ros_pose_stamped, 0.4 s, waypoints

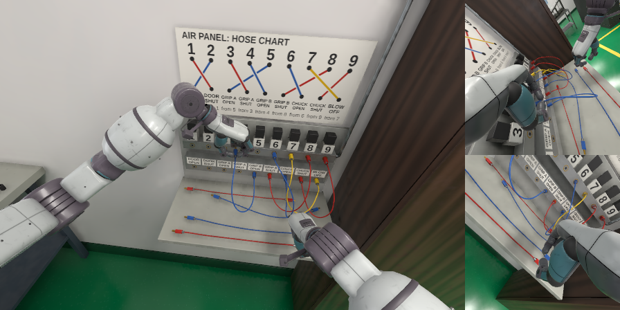R 706 -140 66, 16 -13 -98, 84 53 6, 4, tips 24 41 133, 26 76 135, 8 54 93. L 787 143 249, 21 -2 -98, -49 86 -12, 0, tips 24 -44 133, 27 -72 135, 8 -56 78. Base. Camera 276 -102 708, 70 35 -63, 48 -88 4
right_pose: {position: {x: 0.7057, y: -0.1405, z: 0.0661}, orientation: {x: 0.482, y: 0.870, z: -0.020, w: 0.101}}
right_gripper: {position: 0.0036}
right_thumb: {thumb_x: 0.0241, thumb_y: 0.0410, thumb_z: 0.1332}
right_index: {index_x: 0.0265, index_y: 0.0755, index_z: 0.1352}
right_middle: {middle_x: 0.0082, middle_y: 0.0544, middle_z: 0.0928}
left_pose: {position: {x: 0.7872, y: 0.1426, z: 0.2491}, orientation: {x: -0.260, y: 0.960, z: -0.038, w: 0.098}}
left_gripper: {position: 0.0000}
left_thumb: {thumb_x: 0.0243, thumb_y: -0.0445, thumb_z: 0.1333}
left_index: {index_x: 0.0270, index_y: -0.0716, index_z: 0.1353}
left_middle: {middle_x: 0.0084, middle_y: -0.0560, middle_z: 0.0783}
base: {forward: 0.0000, left: 0.0000, turn_left: 0.000}

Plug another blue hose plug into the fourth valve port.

right_pose: {position: {x: 0.7020, y: -0.1728, z: 0.0519}, orientation: {x: 0.590, y: 0.801, z: -0.009, w: 0.099}}
right_gripper: {position: 0.0040}
right_thumb: {thumb_x: 0.0245, thumb_y: 0.0412, thumb_z: 0.1331}
right_index: {index_x: 0.0266, index_y: 0.0758, index_z: 0.1349}
right_middle: {middle_x: 0.0081, middle_y: 0.0546, middle_z: 0.0922}
left_pose: {position: {x: 0.8180, y: 0.1366, z: 0.2208}, orientation: {x: -0.257, y: 0.963, z: -0.045, w: 0.072}}
left_thumb: {thumb_x: 0.0246, thumb_y: -0.0505, thumb_z: 0.1303}
left_index: {index_x: 0.0281, index_y: -0.0645, index_z: 0.1313}
left_middle: {middle_x: 0.0084, middle_y: -0.0561, middle_z: 0.0786}
base: {forward: 0.0001, left: 0.0000, turn_left: 0.000}
